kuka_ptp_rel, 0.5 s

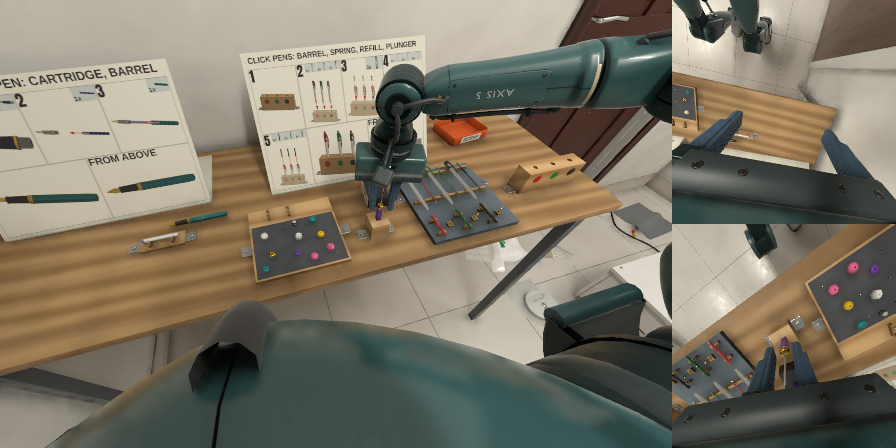R joints 102 49 -111 110 -86 77 -101, 432 -208 94, 0 0 -100, 33 94 0, 24. L joints 8 113 13 120 121 -95 33, 311 364 288, 0 0 -100, 0 100 0, 110. Torso joints 354. Base. Head -16 51. Camera 103 -21 477, 61 -18 -77, -28 -96 0

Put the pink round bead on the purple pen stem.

R: PTP_REL {A1 4.20, A2 0.62, A3 3.20, A4 0.24, A5 4.42, A6 5.21, A7 -0.67}
